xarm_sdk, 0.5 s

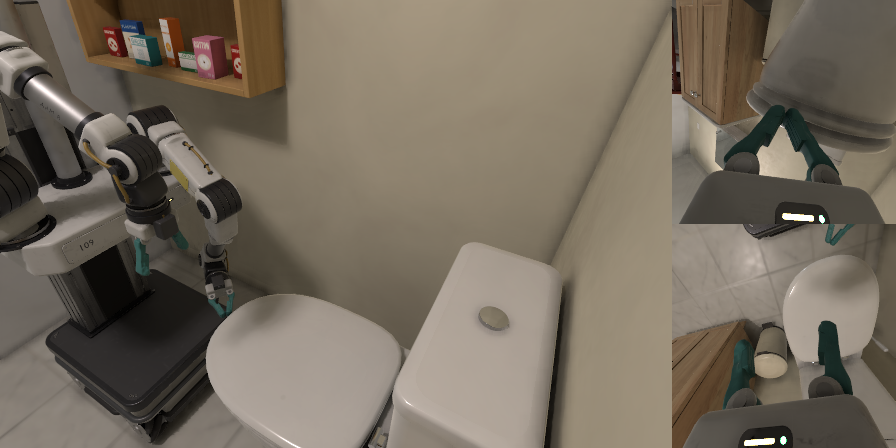R 392 -89 774, 0 0 -100, 0 100 0, 72. L 318 78 417, 79 -57 -25, 58 81 0, 0. Camera 927 -397 1228, -40 72 -57, 86 50 3
right.set_servo_cartesian([391.7, -89.4, 773.9, -179.9, -0.1, 180.0])
right.set_gripper_position(850)
left.set_servo_cartesian([317.7, 78.2, 416.7, 179.8, 75.5, 144.0])
left.set_gripper_position(0)

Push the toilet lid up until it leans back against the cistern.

right.set_servo_cartesian([391.6, -89.1, 774.0, -179.9, 0.0, 180.0])
left.set_servo_cartesian([344.5, 56.5, 414.2, 180.2, 80.9, 144.4])
left.set_gripper_position(3)
